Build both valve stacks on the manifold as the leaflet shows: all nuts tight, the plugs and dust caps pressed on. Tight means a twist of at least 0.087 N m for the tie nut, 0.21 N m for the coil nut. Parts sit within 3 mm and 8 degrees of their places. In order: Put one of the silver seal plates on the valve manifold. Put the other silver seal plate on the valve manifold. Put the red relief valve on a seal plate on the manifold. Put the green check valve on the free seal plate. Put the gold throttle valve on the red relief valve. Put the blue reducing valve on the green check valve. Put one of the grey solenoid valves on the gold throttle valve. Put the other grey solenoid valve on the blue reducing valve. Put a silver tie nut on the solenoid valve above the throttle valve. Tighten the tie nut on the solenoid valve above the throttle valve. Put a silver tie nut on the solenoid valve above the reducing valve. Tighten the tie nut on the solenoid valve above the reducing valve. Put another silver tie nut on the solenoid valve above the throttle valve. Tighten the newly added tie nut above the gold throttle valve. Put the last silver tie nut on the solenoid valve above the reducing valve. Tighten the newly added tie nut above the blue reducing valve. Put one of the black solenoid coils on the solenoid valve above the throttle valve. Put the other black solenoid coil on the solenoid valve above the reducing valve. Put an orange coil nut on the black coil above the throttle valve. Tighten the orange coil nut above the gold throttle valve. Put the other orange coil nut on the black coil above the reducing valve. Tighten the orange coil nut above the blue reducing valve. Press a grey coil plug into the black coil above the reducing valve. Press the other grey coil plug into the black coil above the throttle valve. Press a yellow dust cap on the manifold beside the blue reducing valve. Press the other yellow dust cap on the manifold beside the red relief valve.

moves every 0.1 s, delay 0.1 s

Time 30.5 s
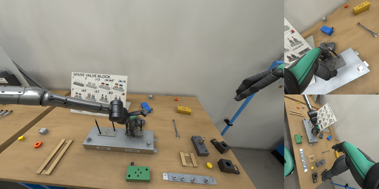C534 R575537291500600501441499580096t515488623i521606624m504606625r487607622l472604602e622562248 L491616331516597479489481402040t515478624i521422625m504422625r487422622l473424610e414523282

L500500500
hold
L500500500t500487497i500508499m500503499r500502500
Lt499500500i500501500m500501500r500500501
Lt500501500i500499500m500499500r500499500l500499500
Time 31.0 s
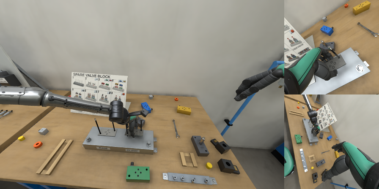C534 R575537291500600501441499580096t515488623i521606624m504606625r487607622l472604602e623561248 L491616331516597480489481402041t515478624i521422625m504422625r487422622l473424610e414523282

Lt500501500i500498500m500498500r500498500l500498500
Lt500501500i500498500m500497500r500497499l500497500
Lt500504500i500497500m500496500r500496500l500496500
Lt500511500i500492500m500492500r500492500l500493500
